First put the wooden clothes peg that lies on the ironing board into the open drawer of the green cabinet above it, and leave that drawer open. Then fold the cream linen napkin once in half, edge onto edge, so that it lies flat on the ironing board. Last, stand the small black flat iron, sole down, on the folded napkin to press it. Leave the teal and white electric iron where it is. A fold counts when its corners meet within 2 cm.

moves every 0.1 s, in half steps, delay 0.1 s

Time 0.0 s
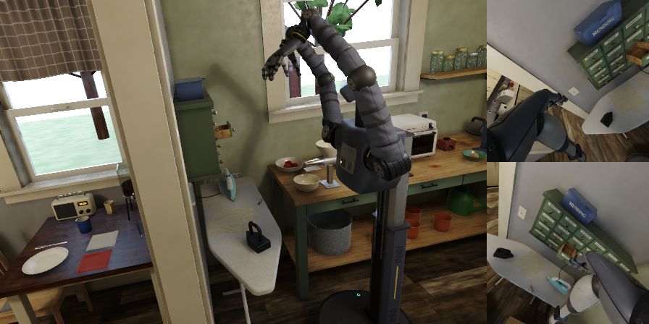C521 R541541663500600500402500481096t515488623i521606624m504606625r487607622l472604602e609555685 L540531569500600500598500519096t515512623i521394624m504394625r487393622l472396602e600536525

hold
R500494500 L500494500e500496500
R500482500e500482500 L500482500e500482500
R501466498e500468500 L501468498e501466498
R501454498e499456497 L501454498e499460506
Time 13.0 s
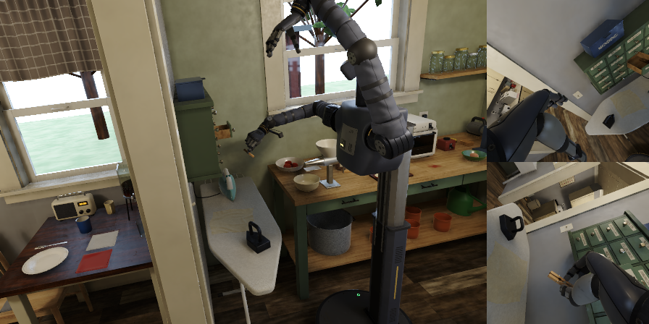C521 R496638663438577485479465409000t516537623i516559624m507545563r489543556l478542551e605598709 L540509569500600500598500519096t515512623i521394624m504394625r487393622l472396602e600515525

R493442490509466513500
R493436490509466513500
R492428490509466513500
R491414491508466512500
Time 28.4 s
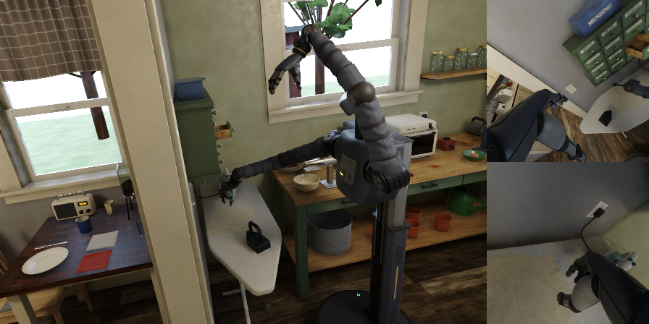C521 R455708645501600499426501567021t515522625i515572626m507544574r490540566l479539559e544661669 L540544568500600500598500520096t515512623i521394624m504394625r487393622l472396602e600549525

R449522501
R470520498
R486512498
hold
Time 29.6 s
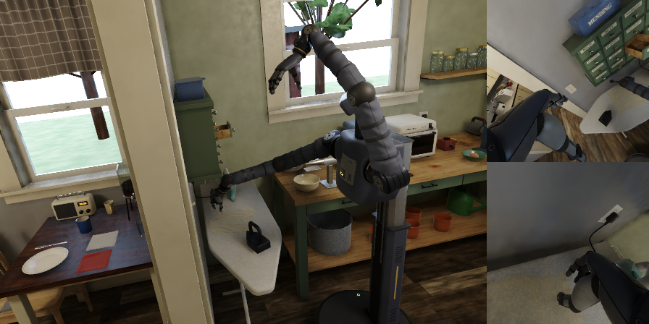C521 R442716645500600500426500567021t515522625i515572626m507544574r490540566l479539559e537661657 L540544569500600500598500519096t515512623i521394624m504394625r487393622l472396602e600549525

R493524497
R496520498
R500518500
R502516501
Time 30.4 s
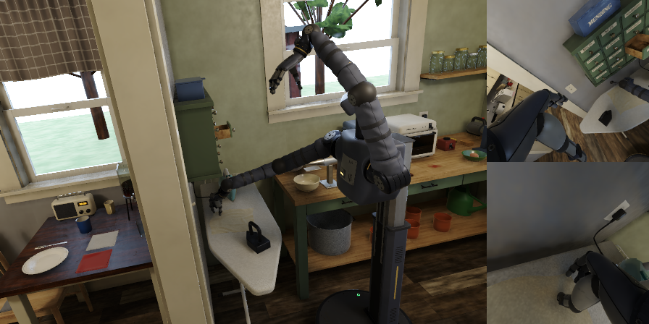C521 R440722644499600500426500567021t515522625i515572625m507544574r490540566l479539559e536663652 L541544568500600500598500519096t515512623i521394624m504394625r487393622l472396602e600549525

Rt500505500i500496500
Ri500495500
hold
Rt500507500i500494500
Ri500494500
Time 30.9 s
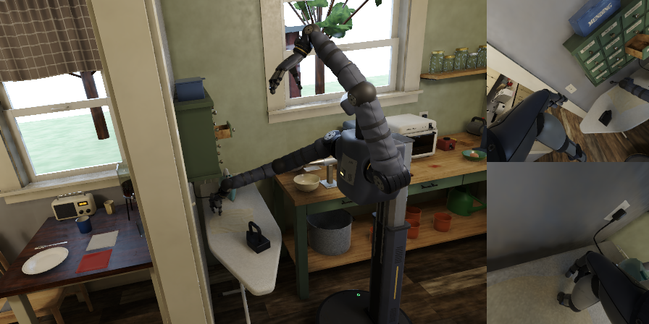C521 R440722644499600500426500567019t515523625i515569626m507544574r490540566l479539559e536663652 L541544568500600500598500519096t515512623i521394624m504394625r487393622l472396602e600549525

R501514503t501507500i501493500
Rt501508499i501492499
Rt500508499i501491499
Rt500508499i501492499
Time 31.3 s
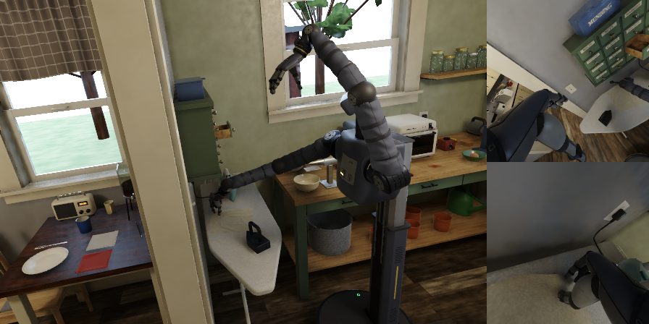C521 R440722644499600500426500567012t515527625i515564626m507544574r490540566l479539559e536663652 L541544568500600500598500519096t515512623i521394624m504394625r487393622l472396602e600549525

Rt501502499i501494500
Ri501495500
Ri501495500
Rt500501500i500495500
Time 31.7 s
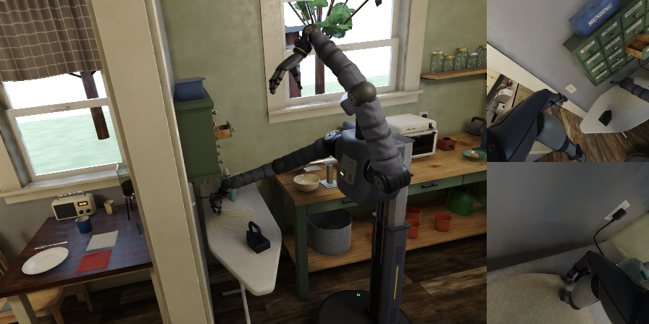C521 R440722644499600500426500567006t515529624i516556625m507544574r490540566l479539559e536663652 L541544568500600500598500519096t515512623i521394624m504394625r487393622l472396602e600549525

Ri500496500
Ri501495499
Ri501494499
hold
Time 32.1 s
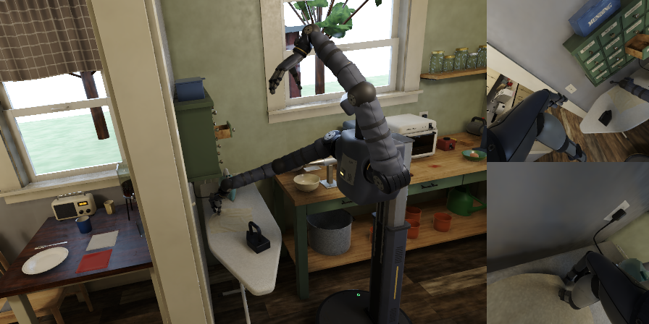C521 R440722644499600500426499567004t515529624i517552626m507544574r490540566l479539559e536663652 L541544568500600500598500519096t515512623i521394624m504394625r487393622l472396602e600549525

Ri500496499
Rt500507499i500497499
Rt501511498i501494498m500500497r500500497l500500498
Rt501513497i501492497
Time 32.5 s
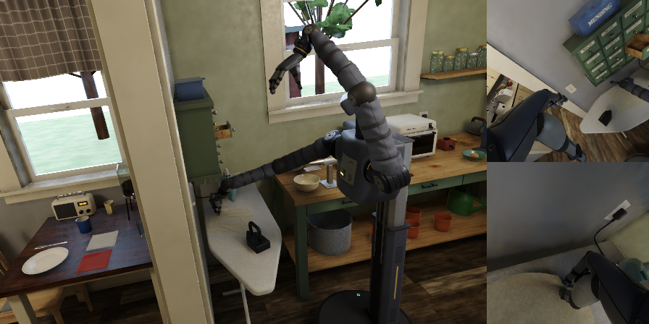C521 R440722644500600499426500567000t515531624i517547624m507544574r490540566l479539559e536663652 L541544568500600500598500519096t515512623i521394624m504394625r487393622l472396602e600549525

Rt501513497m500500497l501500497
Ri501491496m500500497r500500497l501501497
Ri502491496m500500497
Rm500500497r500500497l500500498
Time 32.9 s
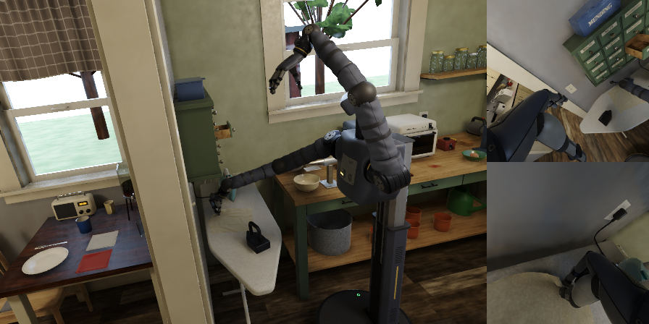C521 R440722644500600499426500567000t515532624i517546624m507544569r490540562l479540556e536663652 L541544568500600500598500519096t515512623i521394624m504394625r487393622l472396602e600549525

Rm500500497r500501497l500500498
Rm500500497l500500498
Rt501513497m500500497r500501497l500501498
Rm500500497l500501498
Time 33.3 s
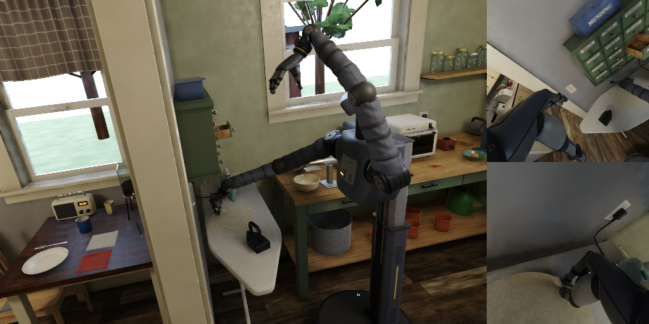C521 R441722644500600499426500567000t515533624i519546624m507544566r490541559l478540553e536663652 L541544568500600500598500519096t515512623i521394624m504394625r487393622l472396602e600549525

Rm500501498r500501498
Rl500501499
Rm500501499r500501499
Rr500501499
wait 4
R504494506503496499500e503494517
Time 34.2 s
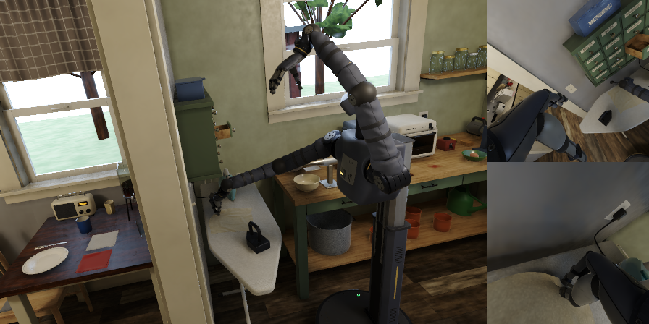C521 R441722644500600499426500567000t514533625i519547624m507545562r490543556l478542551e536663652 L541544568500600500598500519096t515512623i521394624m504394625r487393622l472396602e600549525

R508476506503492499500e509490533
R513454506500486500500e514486548
R521442503500480500500
R530438502500474500500
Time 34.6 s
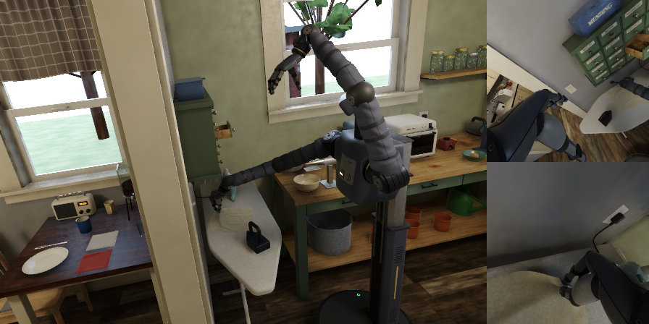C521 R442717645500600500422500562000t514534625i519547624m507545562r490543556l478542551e537661658 L540544569500600500598500519096t515512623i521394624m504394625r487393622l472396602e600549525

R536444503500468500500
R537454506500464500500
R537466506498464499500
R537476506498464499500
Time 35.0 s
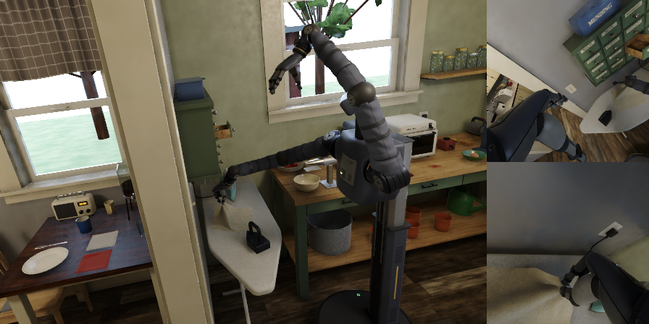C521 R449705645500600501410499543000t514534625i519547624m507545562r490543556l478542551e544658672 L541544568500600500598500520096t515512623i521394624m504394625r487393622l472396602e600549525

R538484504498464499500
R538492504498464499500
R538500504500464500500
R537508506500464500500
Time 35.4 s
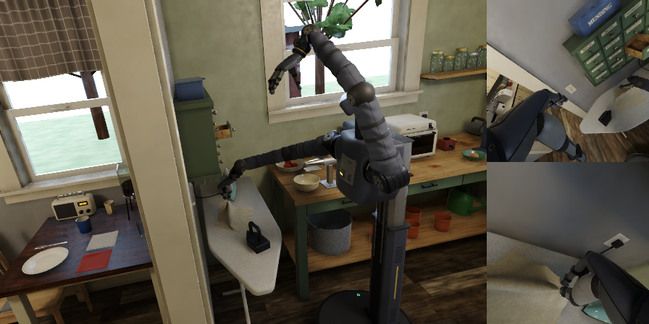C521 R457701646500600500402500518000t514534625i519547624m507545562r490543556l478542551e552655682 L540544569500600500598500519096t515512623i521394624m504394625r487393622l472396602e600549525

R537516506498464499500
R541526506498466499500
R543534506500466500500
R541542506500468500500
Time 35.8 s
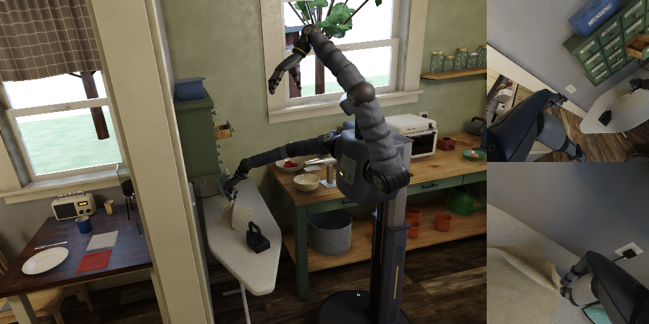C521 R465705647500600500400500491000t514534625i519547624m507545562r490543556l478542551e560653690 L540544569500600500598500519096t515512623i521394624m504394625r487393622l472396602e600549525

R538544504498474499500
R531544503498482499500
R524542504500490500500e512498508
R517536501500494500500e506498505
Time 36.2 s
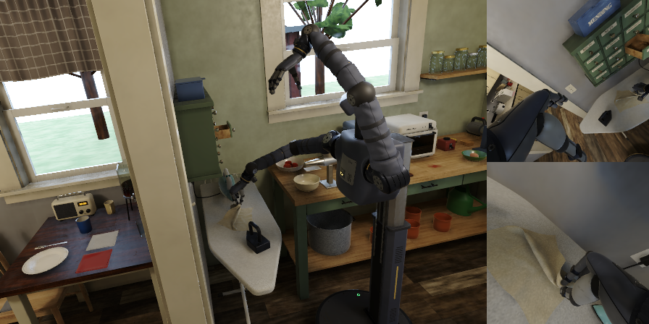C521 R474714648500600500404500472000t514535625i519547624m507545562r490543556l478542551e566652694 L540544569500600500598500519096t515512623i521394624m504394625r487393622l472396602e600549525

R513526501
R506514501
hold
hold
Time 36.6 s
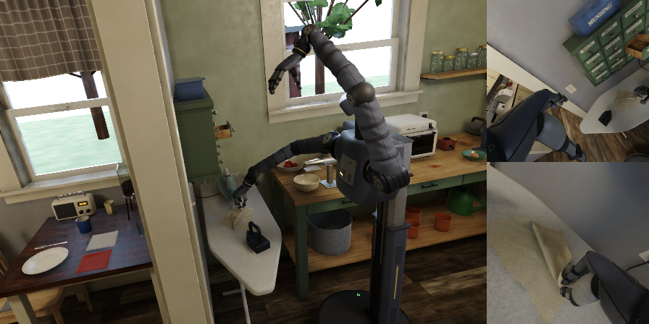C521 R476720649500600500405500469000t514535625i519547624m507545562r490543556l478542551e567652695 L540544569500600500598500520096t515512623i521394624m504394625r487393622l472396602e600549525

hold
Rt502506498i499498499m500499503r500499502l500500501
Rt501497499i497511501m500498507r500499504l501498505
Rt501490500i496521501m500499507r500498508
Rt501489500i497522500m500499508l501498506
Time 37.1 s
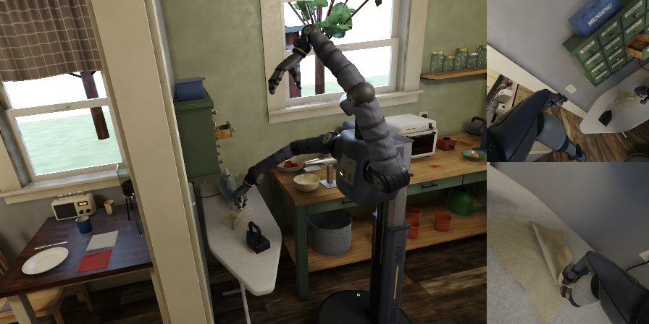C521 R476720649500600500405500469000t514534624i517552625m507543567r490542559l478540554e567652695 L540544569500600500598500519096t515512623i521394624m504394625r487393622l472396602e600549525

Ri499514500m499500506
Ri500505500m499499503r500500502
Rm500501502r500500502l500500502
hold
hold
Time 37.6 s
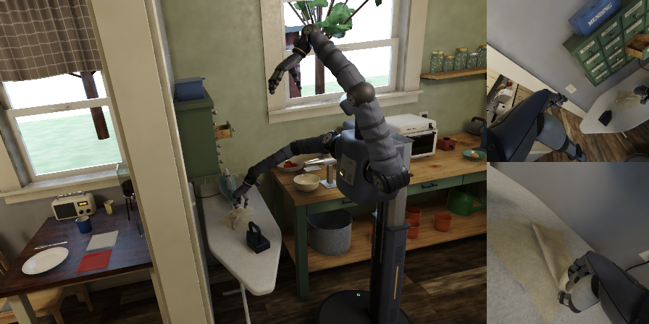C521 R476720649500600500405500469018t515524624i515570625m506543574r490540565l479539559e567652695 L540544569500600500598500519096t515512623i521394624m504394625r487393622l472396602e600549525

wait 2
R502498501
R500484500
R499466497
R492454490
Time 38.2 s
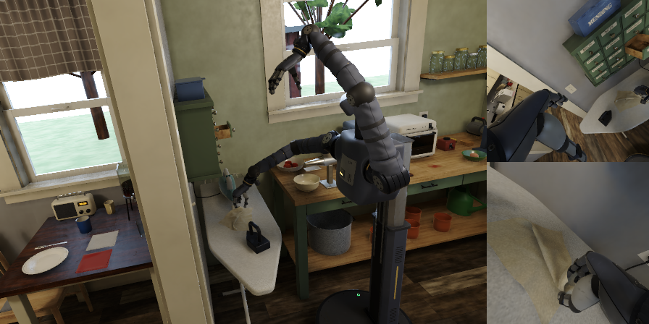C521 R476718649500600500405500469018t515524624i515570625m507544575r490541566l479539560e567652695 L540544569500600500598500519096t515512623i521394624m504394625r487393622l472396602e600549525

R480454476500502500500
R457468450500506500500
R436488427501510498500
R426498416501512498500
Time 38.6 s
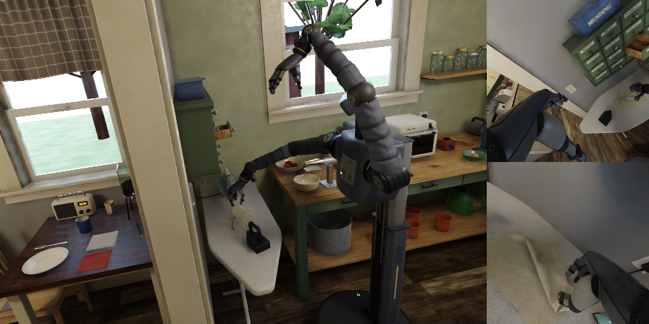C521 R470710641500600500404500472018t515524624i515570625m507544575r490541566l479539560e563652692 L541544569500600500598500519096t515512623i521394624m504394625r487393622l472396602e600549525

R426502416500512500500
R432508421501510503500
R443516432501508503500
R464524458
